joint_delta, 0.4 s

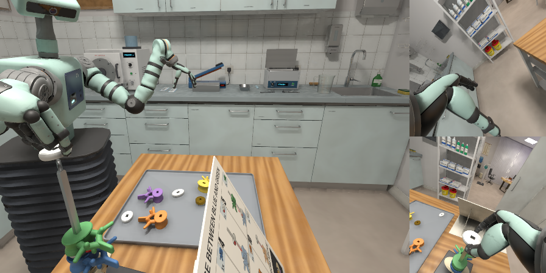R joints -9 74 73 79 128 -131 57, 269 -669 1176, 18 36 -92, 87 -49 -2, 16, tips 13 19 104, 13 59 105, 5 37 56. L joints 65 -15 25 108 42 -160 54, 535 167 1109, 0 0 -100, -100 0 0, 81, tips 13 10 103, 18 -89 104, 3 -90 105. Torso joints 269. Base. Camera 417 -988 1305, 17 91 -37, 98 -19 -1

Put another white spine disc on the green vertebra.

R503491497504493504494485t500504499i500496499m500500499 B500500500
